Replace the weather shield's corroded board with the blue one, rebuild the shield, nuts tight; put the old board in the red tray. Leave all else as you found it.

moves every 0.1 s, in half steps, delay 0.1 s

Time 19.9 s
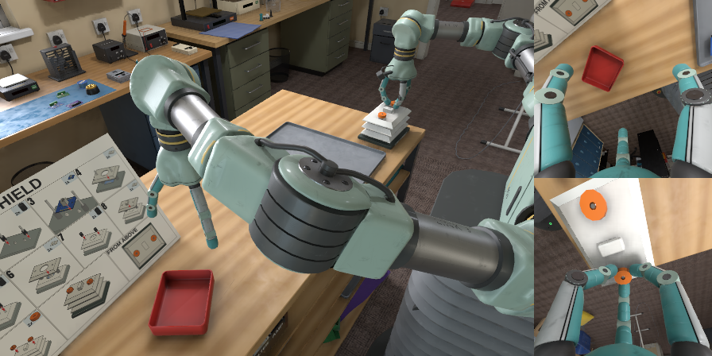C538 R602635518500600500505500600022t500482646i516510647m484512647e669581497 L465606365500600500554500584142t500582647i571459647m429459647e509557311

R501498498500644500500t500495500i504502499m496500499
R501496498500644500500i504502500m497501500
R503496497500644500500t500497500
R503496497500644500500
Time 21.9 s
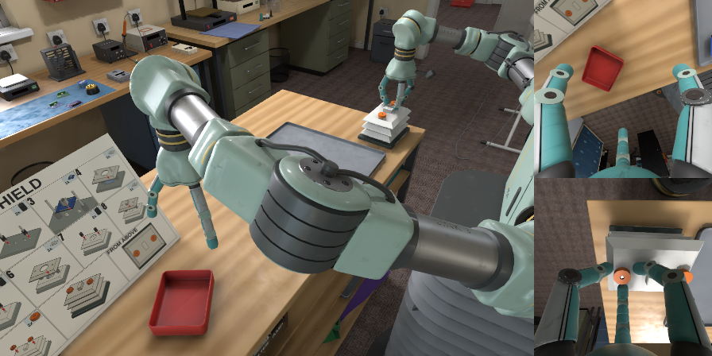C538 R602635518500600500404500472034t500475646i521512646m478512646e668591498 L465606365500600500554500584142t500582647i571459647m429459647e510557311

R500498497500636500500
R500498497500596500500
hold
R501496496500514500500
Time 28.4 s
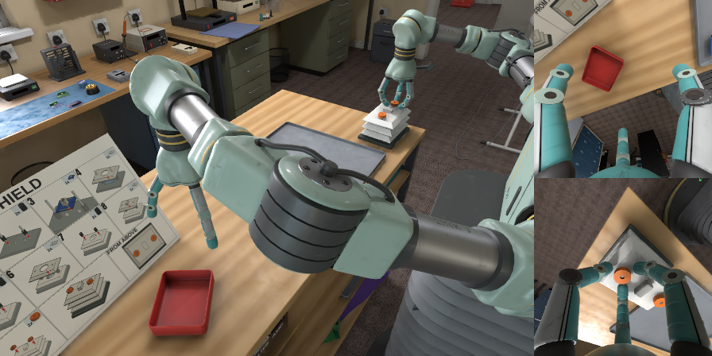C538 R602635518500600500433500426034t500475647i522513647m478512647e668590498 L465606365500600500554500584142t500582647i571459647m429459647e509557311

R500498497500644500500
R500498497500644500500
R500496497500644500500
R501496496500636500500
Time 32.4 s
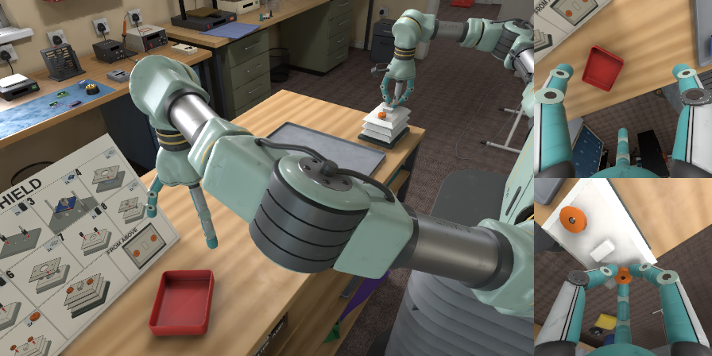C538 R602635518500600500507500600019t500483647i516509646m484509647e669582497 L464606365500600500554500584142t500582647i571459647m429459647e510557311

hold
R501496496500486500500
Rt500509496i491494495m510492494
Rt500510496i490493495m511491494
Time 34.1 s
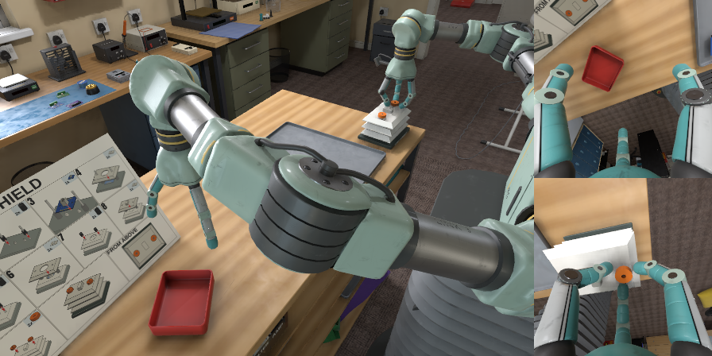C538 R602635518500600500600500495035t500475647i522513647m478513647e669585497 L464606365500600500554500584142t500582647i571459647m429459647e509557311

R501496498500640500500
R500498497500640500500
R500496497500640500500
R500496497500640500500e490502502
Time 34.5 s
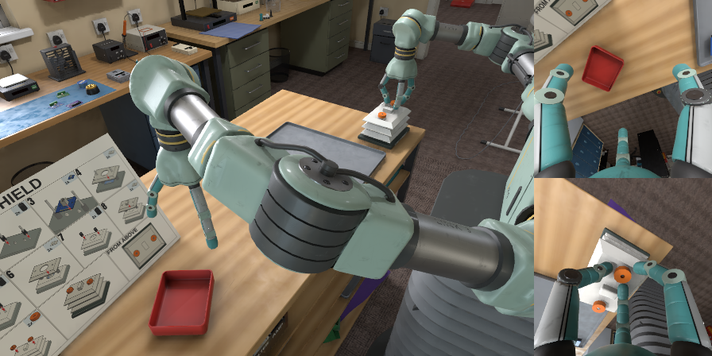C538 R602635518500600500570500428035t500475647i522513647m478513647e669586497 L464606365500600500554500584142t500582647i571459647m429459647e509557311

R501496498500640500500
R501496498500640500500
R501496498500642500500
R503498497500642500500
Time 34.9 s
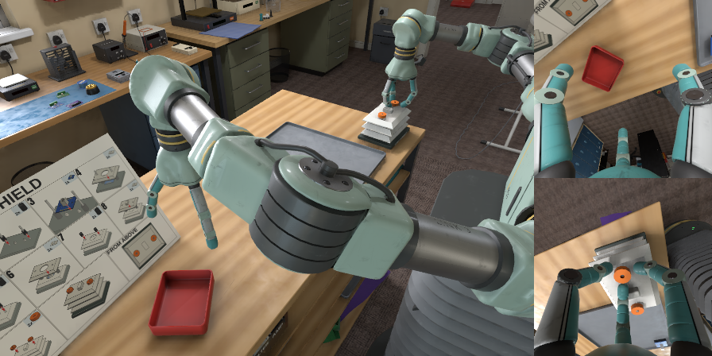C538 R601635518500600500492500400034t500475647i522513647m478513647e669587497 L464606365500600500554500584142t500582647i571459647m429459647e510557311

R501498498500640500500
R501498498500640500500
R500496497500640500500
R501496496500640500500
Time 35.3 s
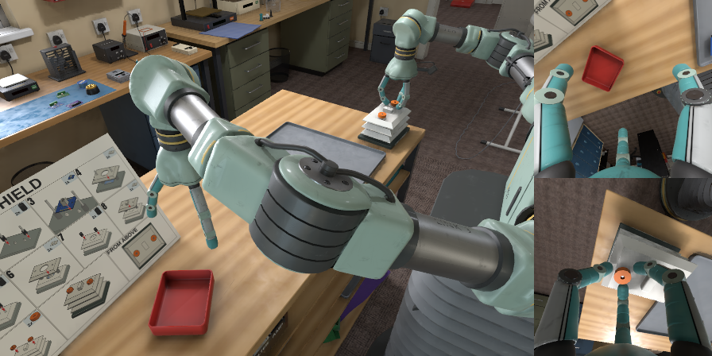C538 R602635518500600500419500442034t500475647i522513647m478513647e668590498 L464606365500600500554500584142t500582647i571459647m429459647e510557311

R500496497500640500500
R501498498500640500500
R501498498500640500500
R501498496500632500500
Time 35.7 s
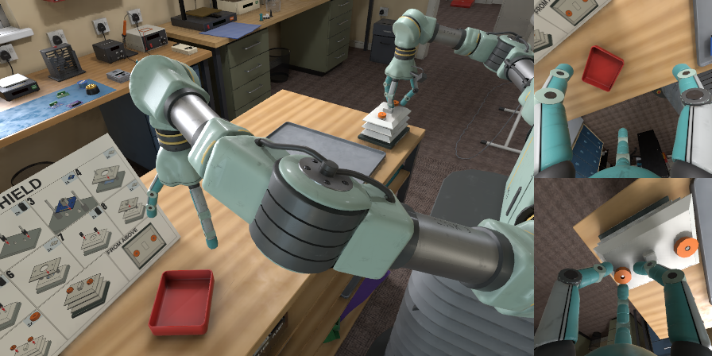C538 R602635518500600500403500523034t500475647i522513647m478513647e668592498 L464606365500600500554500584142t500582647i571459647m429459647e510557311

R500496497500592500500
R500496497500546500500
R500496497
R501498496500502500500
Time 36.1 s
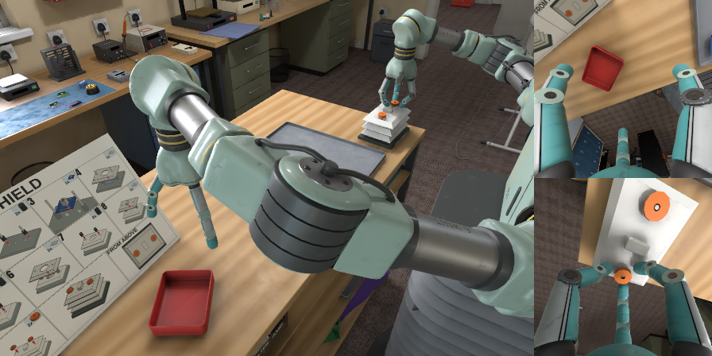C538 R602634518500600500435500576034t500475647i522513647m478513647e667594498 L464606365500600500554500584142t500582647i571459647m429459647e510557311

hold
hold
R501496498500498500500t500504500i496497500m504498500
R501496498500496500500t500505500i495497500m505497500
R500496497500494500500t500505500
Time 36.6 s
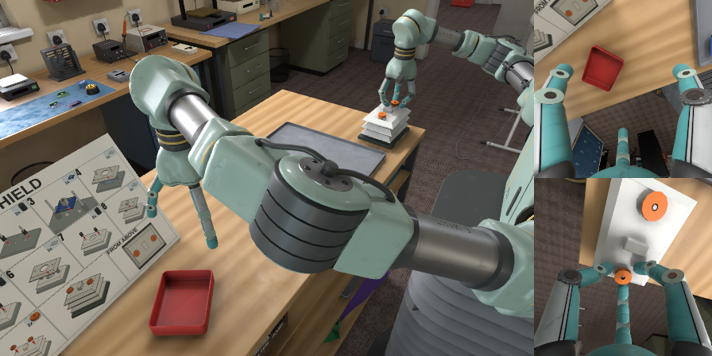C538 R602635518500600500435500576031t500477647i521512647m480512647e667594498 L464606365500600500554500584142t500582647i571459647m429459647e510557311

R501498496500494500500t500505500i495497500m505497500
R501498496500492500500t500505500i495497500m501499500
R501496496500484500500t500505500i495497500
R501496496500444500500t500502499i496498498m505497498
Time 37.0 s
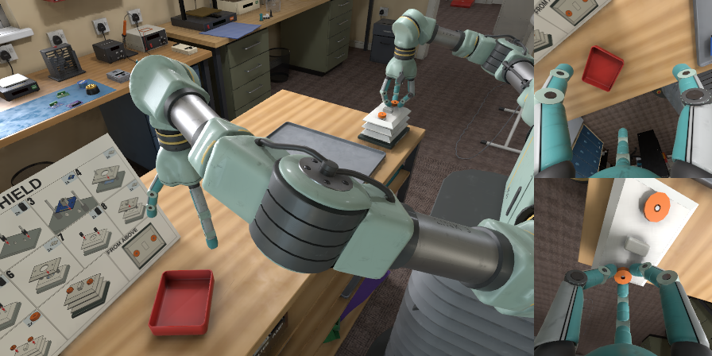C538 R602635518500600500431500573022t500482647i516510648m482510648e667594498 L464606365500600500554500584142t500582647i571459647m429459647e510557311

R501496498500402500500t500504497i493495495m511494495
R501498498500370500500t500505497i493494495m512494495
R501496498500360500500t500506497i493493495
R501496496500358500500t500507497i492493496m511495495
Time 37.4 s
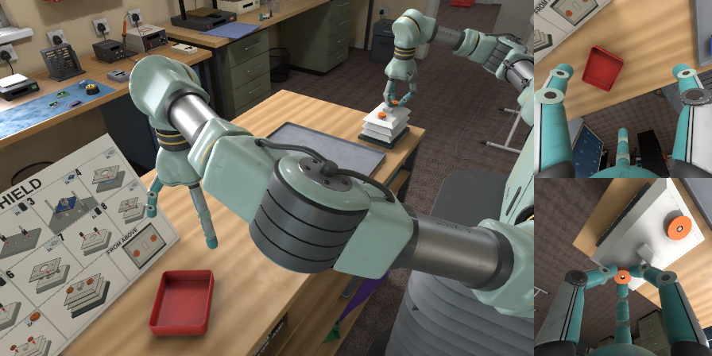C538 R602635518500600500403500523020t500482646i515509646m483509647e667592498 L464606365500600500554500584142t500582647i571459647m429459647e510557311

R501496496500358500500t500508496i491493495m512495494
R501496496500358500500i490493495m513494494
R501496496500358500500
R500496497500358500500
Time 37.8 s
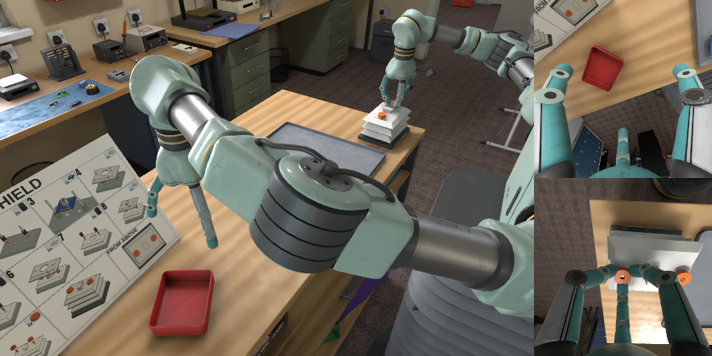C538 R602635518500600500420500440020t500482646i515509646m484509647e668590498 L465606365500600500554500584142t500582647i571459647m429459647e510557311

R500496497500358500500m512495494
R501496498500358500500
R501496498500358500500
R500496497500358500500e498484499
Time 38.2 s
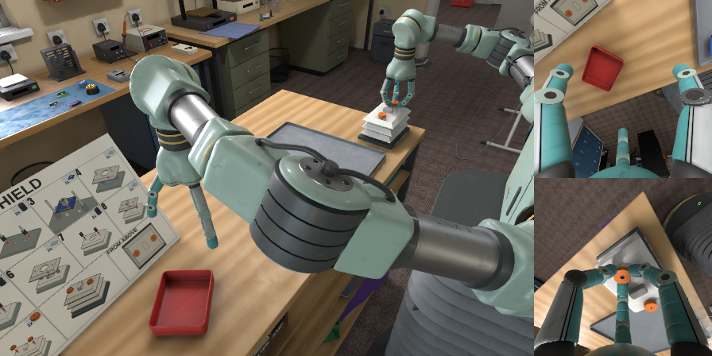C538 R602635518500600500494500400020t500482646i515508646m484509646e668588498 L465606365500600500554500584142t500582647i571459647m429459647e510557311

R500496497500358500500
R498496496500358500500
R498498496500358500500
R498496496500356500500
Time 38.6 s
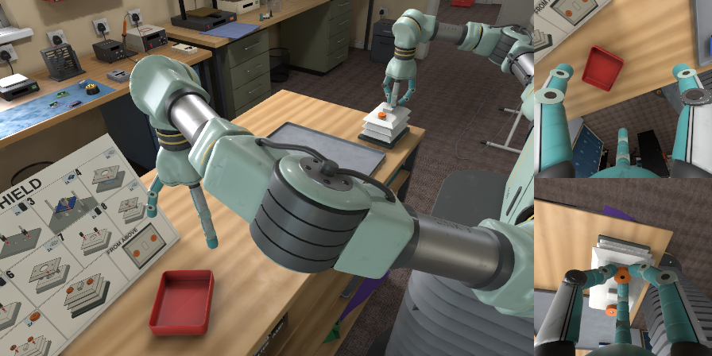C538 R602635518500600500572500431020t500482646i516509647m485509646e668586497 L465606365500600500554500584142t500582647i571459647m429459647e510557311

R500496494500356500500
R500496494500358500500i489493494m510493495
R500496494500358500500
R501496496500358500500
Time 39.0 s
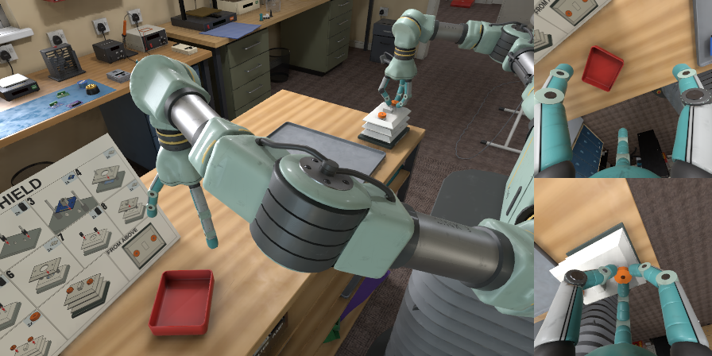C538 R602635518500600500600500500020t500482646i516509647m485510646e669584497 L465606365500600500554500584142t500582647i571459647m429459647e510557311

R500496494500356500500
R500496494500358500500
R501494496498358499500
R501488496498358499500e490480499
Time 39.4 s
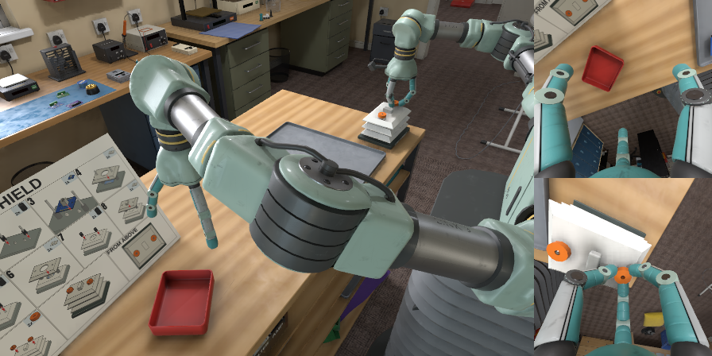C538 R602635518500600501556499583020t500482646i515509646m485510647e669582497 L464606365500600500554500584142t500582647i571459647m429459647e510557311

R501482496500366500500e490478499
R500484494500406500500
R501488496500452500500
hold
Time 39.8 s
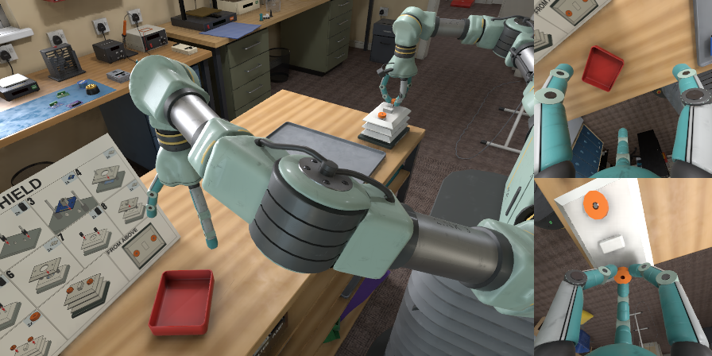C538 R602633518500600500491500600020t500482646i515509646m484509647e669580497 L464606365500600500554500584142t500582647i571459647m429459647e510557311

hold
Rt500507498i491493495m508493496
R500494497500504500500t500506498i493494496m506494497
R494478498500514500500
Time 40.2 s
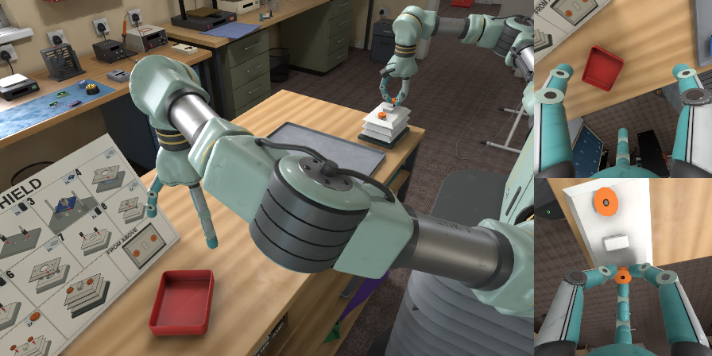C538 R602633518500600500485500599020t500482646i515509646m484509647e669580496 L464606365500600500554500584142t500582647i571459647m429459647e510557311

R487460499500530500500
R474460506500560500500m507495496
R461474514500588500500
R450492518500608500500
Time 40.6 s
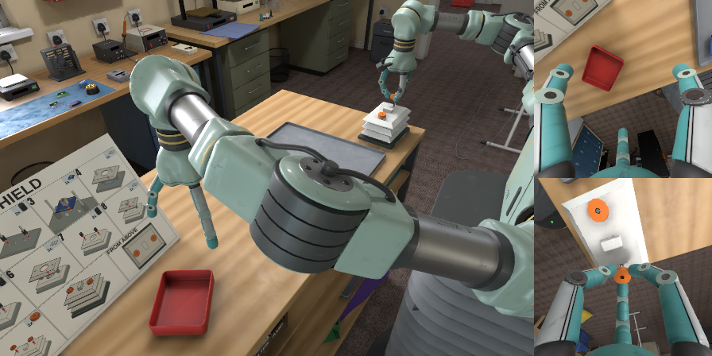C538 R599627519500600500508500600020t500481647i515508646m484509647e664577497 L465606365500600500554500584142t500582647i571459647m429459647e510557311

R447498518502614501500t500508497m508495496
R447502518502614501500t500508496i491493495m510494495
R450502518502614501500t500509496i490493495
R450504518500614500500m510493495
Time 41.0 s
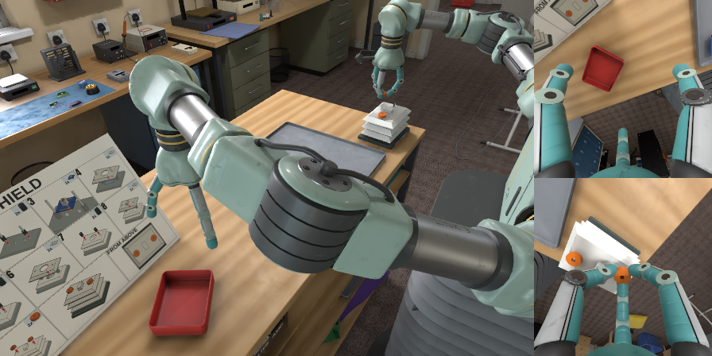C538 R589627522500600500570500572020t500482646i515508646m484509646e654577498 L464606365500600500554500584142t500582647i571459647m429459647e510557311

R450510518500614500500
R449520516500612500500
R450532518503612500500
R450552518503612500500
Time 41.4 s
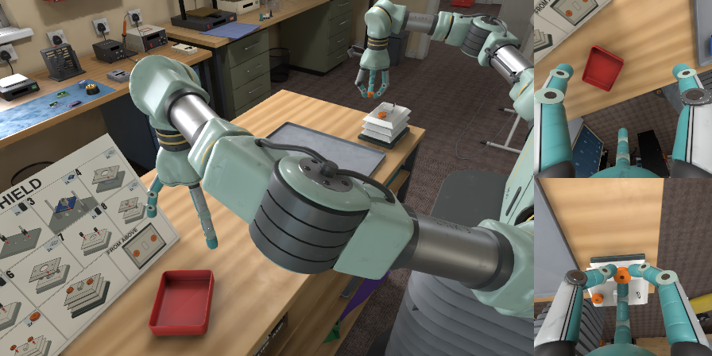C538 R580630526500600499599500510020t500482646i515508646m484509646e643580498 L464606365500600500554500584142t500582647i571459647m429459647e510557311

R452570516503612500500
R457582513502600501500
R464580514502586501500
R477562509502560501500
